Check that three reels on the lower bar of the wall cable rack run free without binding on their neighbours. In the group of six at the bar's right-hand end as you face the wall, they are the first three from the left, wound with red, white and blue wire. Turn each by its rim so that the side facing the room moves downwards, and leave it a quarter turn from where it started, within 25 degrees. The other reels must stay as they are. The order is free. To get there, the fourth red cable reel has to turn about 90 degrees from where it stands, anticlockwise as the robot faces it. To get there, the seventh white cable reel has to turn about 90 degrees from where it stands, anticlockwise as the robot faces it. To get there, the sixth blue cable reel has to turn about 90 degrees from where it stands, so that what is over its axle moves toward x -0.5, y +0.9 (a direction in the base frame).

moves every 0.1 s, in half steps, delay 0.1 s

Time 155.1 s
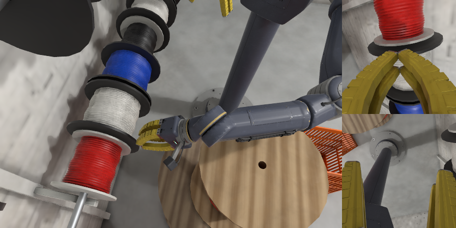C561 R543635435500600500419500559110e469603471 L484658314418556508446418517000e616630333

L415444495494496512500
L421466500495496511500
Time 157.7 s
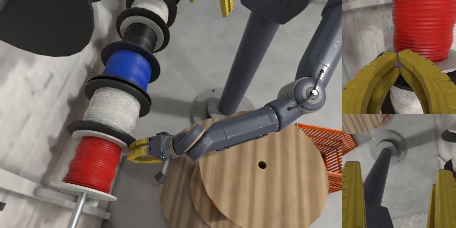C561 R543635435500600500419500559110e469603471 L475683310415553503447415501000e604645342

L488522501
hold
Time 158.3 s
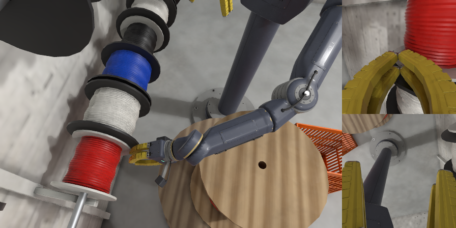C561 R543635435500600500419500559110e469603471 L475689310416554505446416498000e602647345

L590480479497498489500e594482445
L577464486499500493540
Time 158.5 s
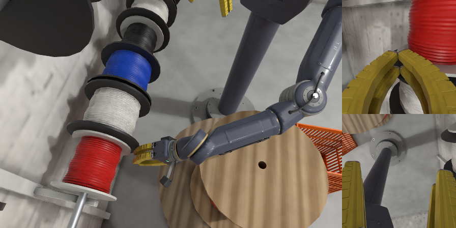C561 R543635435500600500419500559110e469603471 L482689309418558503442418499000e609646340

L562440494499500493540
L555422494499500493540
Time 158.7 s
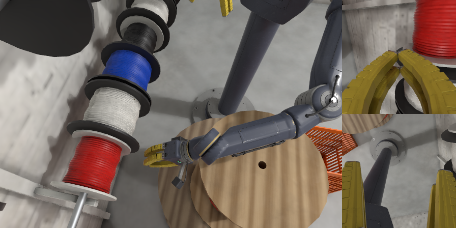C561 R543635435500600500419500559110e469603471 L490686307420560503440420499000e618644335

L547410497499502493540
L540406500499502493540
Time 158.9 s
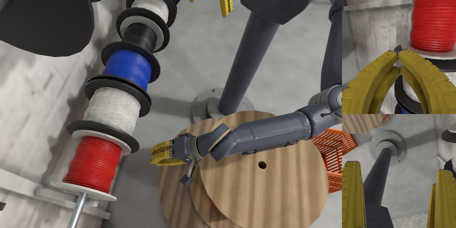C561 R543635435500600500419500559110e469603471 L496678307421562502438421499000e625638331

L534404504499502493540
L528406503499500493540
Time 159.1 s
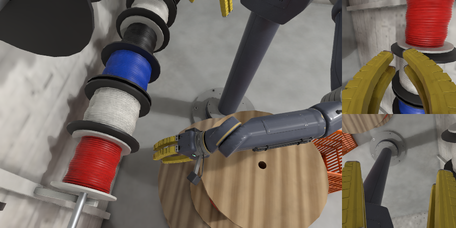C561 R543635434500600500419500559110e469603471 L500668307423563502437423500021e629632329

L521418502501500494540
L516438504501502494540
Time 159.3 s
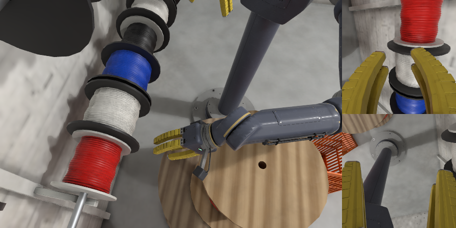C561 R543635435500600500419500559110e469603471 L503658307424565501435424500048e631625327

L509466500500502496540
L503486499501500498535
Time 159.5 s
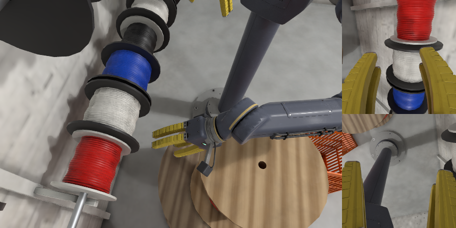C561 R543635435500600500419500559110e469603471 L505651308425567502433425500075e632620326

hold
hold
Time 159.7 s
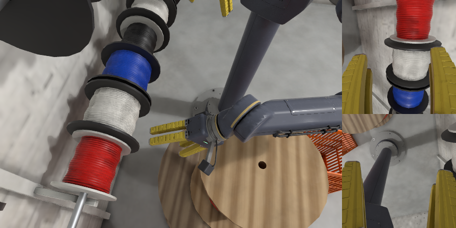C561 R543635435500600500419500559110e469603471 L505650307426567502433426500102e632619326

hold
hold
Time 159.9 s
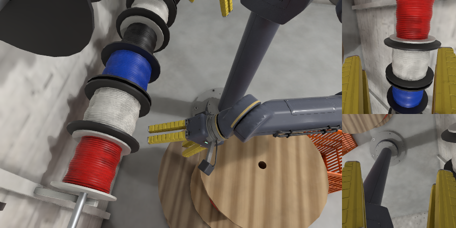C561 R543635435500600500419500559110e469603471 L505650307426567502433426500110e632619326

hold
hold
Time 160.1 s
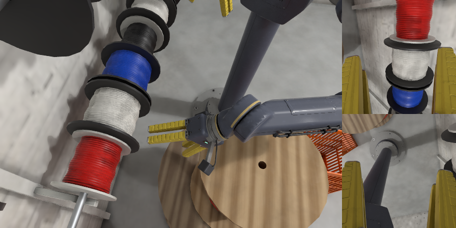C561 R543635435500600500419500559110e469603471 L505650307426567502433426500110e632619326

hold
hold
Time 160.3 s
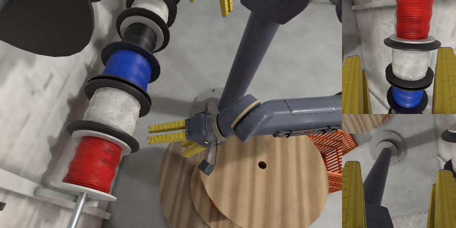C561 R543635435500600500419500559110e469603471 L505649307426567502433426500110e632619326

hold
hold
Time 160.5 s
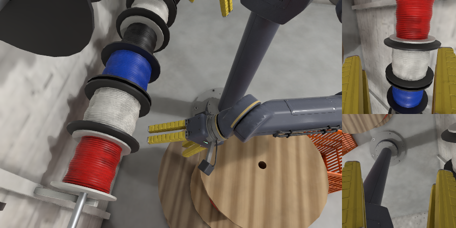C561 R543635435500600500419500559110e469603471 L505650307426567502433426500110e632619326

hold
hold
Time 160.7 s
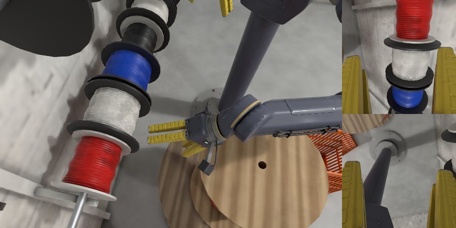C561 R543635435500600500419500559110e469603471 L505650307426567502433426500110e632619326

done
